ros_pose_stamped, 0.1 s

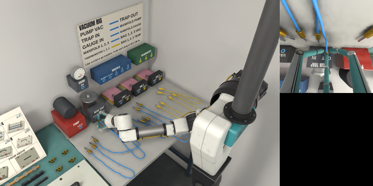R 705 -34 42, 80 -7 -59, 35 86 37, 17, tips 0 -16 199, 15 9 199, -9 6 198. Base. Camera -149 555 1101, 51 -57 -64, -74 -67 0
pose: {position: {x: 0.7051, y: -0.0337, z: 0.0417}, orientation: {x: 0.250, y: 0.857, z: 0.086, w: 0.443}}
gripper: {position: 0.0170}
thumb: {thumb_x: 0.0000, thumb_y: -0.0164, thumb_z: 0.1988}
index: {index_x: 0.0148, index_y: 0.0094, index_z: 0.1994}
middle: {middle_x: -0.0090, middle_y: 0.0060, middle_z: 0.1979}
base: {forward: 0.0000, left: 0.0000, turn_left: 0.000}

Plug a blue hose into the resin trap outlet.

pose: {position: {x: 0.7054, y: -0.0337, z: 0.0419}, orientation: {x: 0.250, y: 0.856, z: 0.086, w: 0.443}}
gripper: {position: 0.0248}
thumb: {thumb_x: 0.0000, thumb_y: -0.0184, thumb_z: 0.1988}
index: {index_x: 0.0170, index_y: 0.0102, index_z: 0.1992}
middle: {middle_x: -0.0160, middle_y: 0.0090, middle_z: 0.1989}
